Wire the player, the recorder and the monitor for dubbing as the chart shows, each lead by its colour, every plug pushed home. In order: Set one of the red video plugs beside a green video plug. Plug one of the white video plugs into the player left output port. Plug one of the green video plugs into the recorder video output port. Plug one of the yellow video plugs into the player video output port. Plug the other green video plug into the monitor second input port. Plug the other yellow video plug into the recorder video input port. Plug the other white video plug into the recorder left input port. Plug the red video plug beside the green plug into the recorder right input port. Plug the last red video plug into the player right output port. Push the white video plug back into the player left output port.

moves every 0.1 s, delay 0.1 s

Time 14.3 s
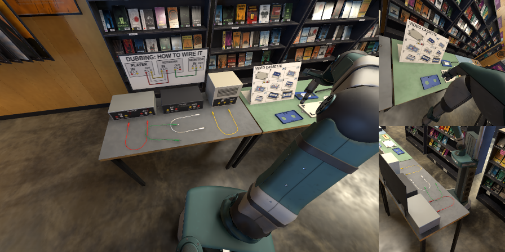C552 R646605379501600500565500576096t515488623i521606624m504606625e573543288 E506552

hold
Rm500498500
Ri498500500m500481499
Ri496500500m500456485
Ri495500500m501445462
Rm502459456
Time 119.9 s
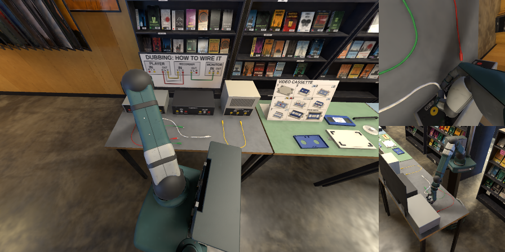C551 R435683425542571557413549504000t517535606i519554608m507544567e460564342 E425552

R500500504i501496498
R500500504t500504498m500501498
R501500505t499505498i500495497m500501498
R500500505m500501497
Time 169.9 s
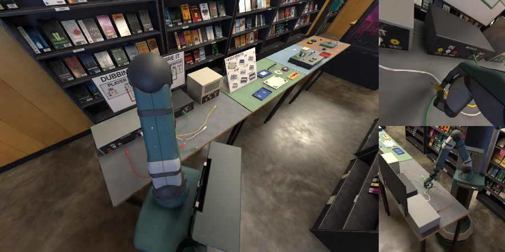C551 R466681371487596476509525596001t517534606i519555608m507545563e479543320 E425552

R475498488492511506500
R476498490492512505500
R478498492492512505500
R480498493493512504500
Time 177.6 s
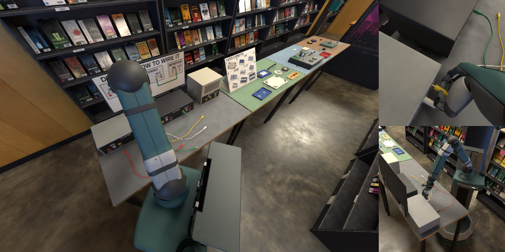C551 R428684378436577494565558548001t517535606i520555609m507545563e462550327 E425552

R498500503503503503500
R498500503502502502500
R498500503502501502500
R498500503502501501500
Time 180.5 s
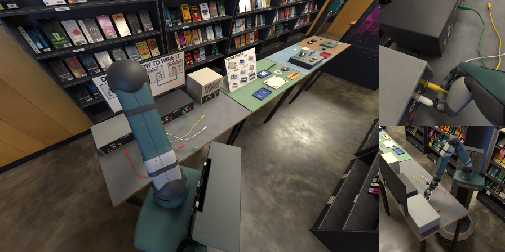C551 R430684375428569511565560547006t517532606i518562608m506543574e463549325 E425552

hold
R501499500t501504500i501495500
R501498500
R501498500t500504500i500495500
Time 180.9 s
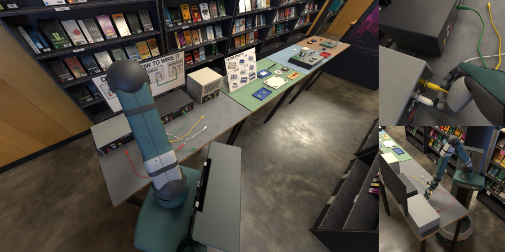C551 R430684375428569511565560548003t517534606i518560608m506543574e463549325 E425552

Ri500495500
Ri501495500
Rt500497500i501495500
Rt500499499i500498499
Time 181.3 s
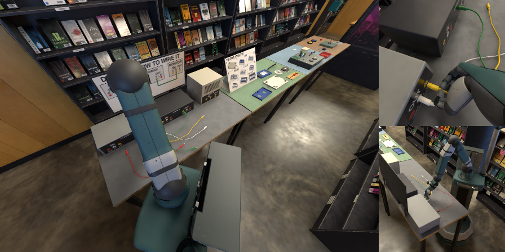C551 R430683375428569511565560548000t517536607i519554609m506543574e463548325 E425552

Rt501503498i501496497m500500499
Rt501507497i501494496m500500497
Rt501505498i501496498
Rt500503499i500497499m500500497
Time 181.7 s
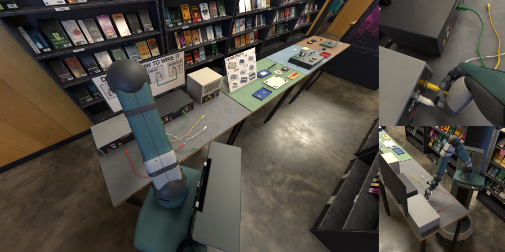C551 R430683375428569511565560548000t518536606i519553608m506544572e463548325 E425552

Rm500500497
R499500501m500500497
R499500502m500500497
R498500503t501504499m500500497
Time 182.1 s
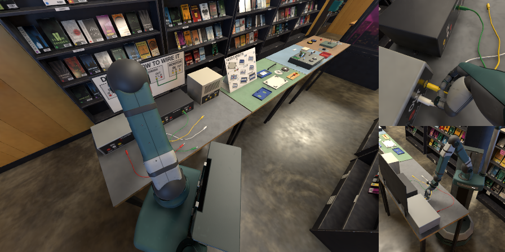C551 R430683375428569511565560548000t518536606i519553608m507544569e463548325 E425552

R498500504t501504498i501496497
R497500505t501505498i501495497m500501498
R496499505m500501498
R495499505t501506498i501494497m500501498
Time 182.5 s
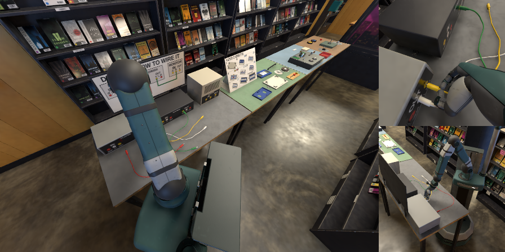C551 R430683375428569511565560547000t517536606i519553608m507544565e463549326 E425552

R495500506t501507497i501493496m500500498
R495500506
R495500506m500500499
hold
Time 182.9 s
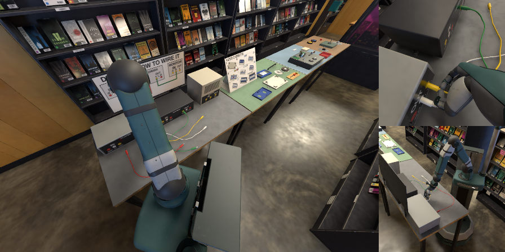C551 R429683376428569511565560547000t517537606i519553608m507545563e462549326 E425552

R496499505
hold
R496500506
R496500507
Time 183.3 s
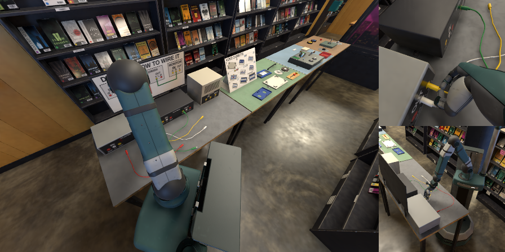C551 R429683376428569511565560547000t517537606i519553608m507545563e462549326 E425552

hold
hold
R497500504t501505498i501495497m500500501
R498500502t501498501i500502499m500498503
R499500501t500492501i499511500m500499509
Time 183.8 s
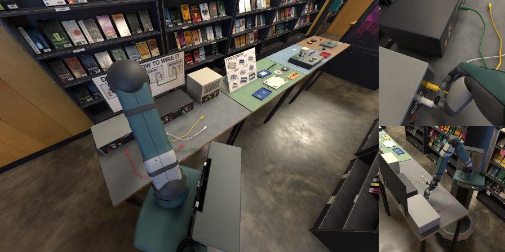C551 R429683377428569511565560547000t517537606i519553608m507545563e462549326 E425552

R501499500t500491499i498514500m500499506
R501500499t500490501i498512501m500500504
Rt500495500i499505500m499500504
hold
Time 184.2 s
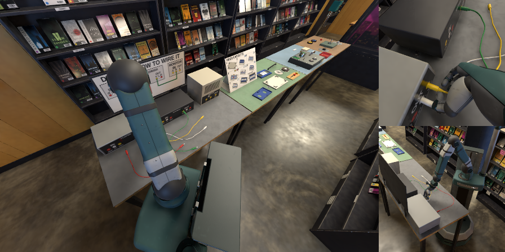C551 R430683376428569511565560548012t517528606i517566608m507543570e463549325 E425552

R501498500
R505492499499500499500
R508485497498499497500
R507481497498496497500
